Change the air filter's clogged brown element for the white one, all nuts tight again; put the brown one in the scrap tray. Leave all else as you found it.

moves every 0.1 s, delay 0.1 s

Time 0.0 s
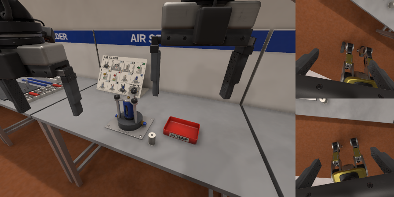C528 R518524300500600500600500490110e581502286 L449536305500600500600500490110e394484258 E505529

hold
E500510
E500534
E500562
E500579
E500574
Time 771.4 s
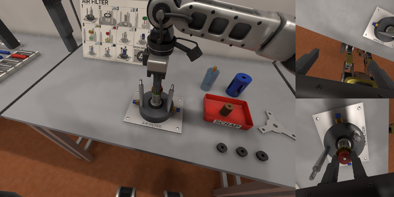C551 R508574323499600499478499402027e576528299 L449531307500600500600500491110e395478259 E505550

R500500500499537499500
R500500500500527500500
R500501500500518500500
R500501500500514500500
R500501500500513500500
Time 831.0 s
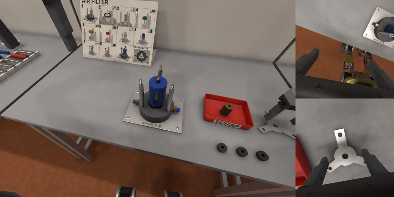C551 R619599306500600500597500477075e630530236 L449531307500600500600500491110e395478259 E505550

R499506499
R500507500
R500507500
R500506500
R500506500
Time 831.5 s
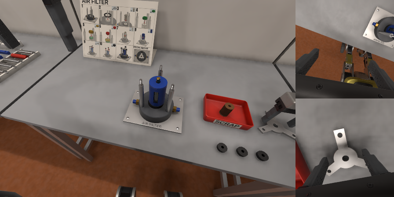C551 R619603306500600500597500477075e630530237 L449531307500600500600500491110e395478259 E505550

R500506500
R500505500
R500504500
hold
hold
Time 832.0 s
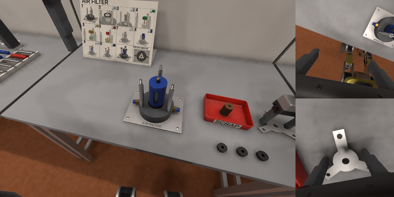C551 R619606306500600500597500477075e630530237 L449531307500600500600500491110e395478259 E505550

R500500500500500500461
hold
R500499500
hold
hold
hold
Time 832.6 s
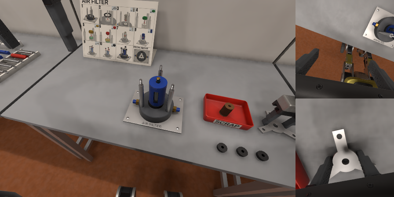C551 R619606306500600500597500477055e630531237 L449531307500600500600500491110e395478259 E505550

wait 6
R500496500
R500493500
R500491500
R501490500
R501487500
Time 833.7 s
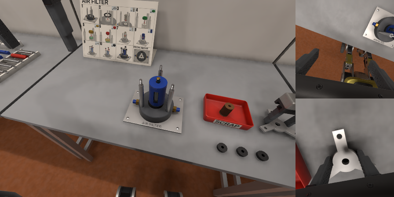C551 R619603306500600500597500477055e630530237 L449531307500600500600500491110e395478259 E505550

R500484501
R500480501
R500477500
R499473499
R499469499
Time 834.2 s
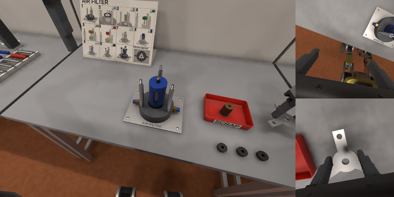C551 R619593306500600500597500477055e630529235 L449531307500600500600500491110e395478259 E505550

R499466499
R498465500
R496466501e499491503 Le500500499
R493466502
R489464503500499500500
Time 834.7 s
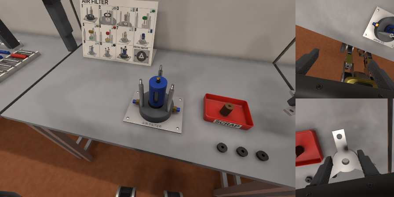C551 R618576306500600500597500477055e630526235 L449531307500600500600500491110e395478259 E505550

R485465503
R482468504
R478472505
R475476505
R471479504
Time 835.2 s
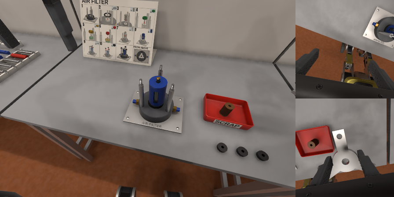C551 R608557308500600500598500478055e629522241 L449531307500600500600500491110e395478259 E505550

R467483505
R465487507
R465491508
R466494507e492488518
R466496506
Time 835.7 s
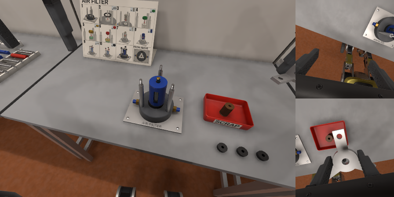C551 R590550311500600500598500478055e626517251 L449531307500600500600500491110e395478259 E505550

R465496506
R464498506
R463499505
R463500504
R464500504
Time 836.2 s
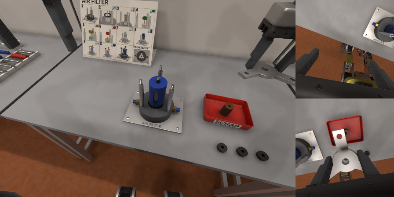C551 R571549314500600500598500478055e620511262 L449531307500600500600500491110e395478259 E505550

R463500505e482490522
R462500507
R462500507
R462500506
R463500507
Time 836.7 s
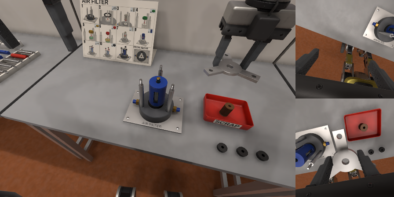C551 R553549317500600500598500478055e609507275 L449531307500600500600500491110e396478259 E505550

R463500507e474492520
R464500507
R465500507
R467499507500499500500
R468498507
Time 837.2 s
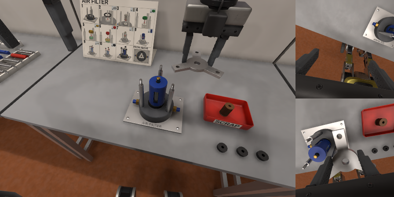C551 R531549321500600500598500478055e595504286 L449531307500600500600500491110e396478259 E505550

R469499505
R471501503
R474501503e478496508
R476501503
R479502503
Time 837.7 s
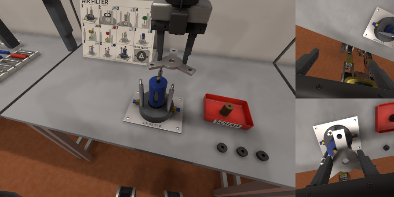C551 R517549323500600500598500479055e581502292 L449531307500600500600500491110e395478259 E505550

R483505503
R489507503
R493509502
R497508501
R499506500
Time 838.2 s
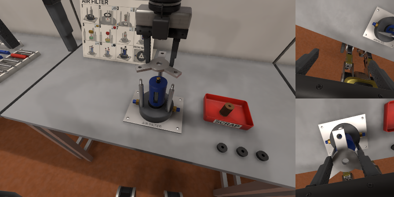C551 R508553325500600500598500479055e574503295 L449531307500600500600500491110e395478259 E505550

R500505499
R500505499
hold
hold
hold
